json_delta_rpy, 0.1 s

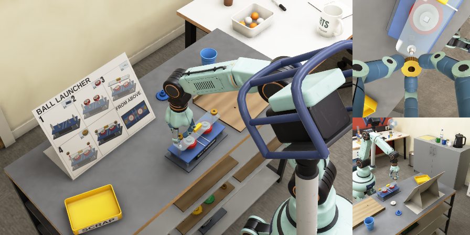R 428 -4 154, 0 0 -100, -96 27 0, 21, tips 0 -18 145, 16 9 145, -16 9 145. Base. Camera -67 864 1367, 34 -58 -75, -87 -49 -2

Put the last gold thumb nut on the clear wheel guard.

{"arm": {"position": {"x": 0.1, "y": 0.0, "z": -7.1}, "rotation": {"roll": 0.0, "pitch": 0.0, "yaw": 0.2}, "grip": 0.04}}
